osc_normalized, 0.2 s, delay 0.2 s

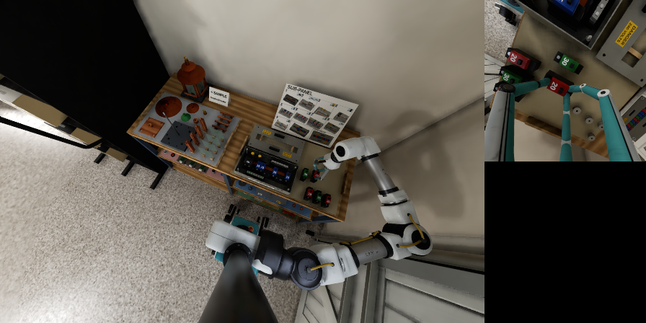R 517 -287 104, 0 0 -100, 100 -3 0, 30, tips 0 -41 200, 9 8 200, -8 8 201. Base. Camera 90 10 989, 35 14 -93, 36 -93 -1

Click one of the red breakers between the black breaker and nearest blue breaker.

[-0.041, 0.252, 0.093, -0.003, -0.023, -0.001, 0.83, 0.000, 0.000, 0.000, 0.000, 0.000, 0.000, 0.000, 0.000, 0.000, 0.000, 0.000, 0.000]
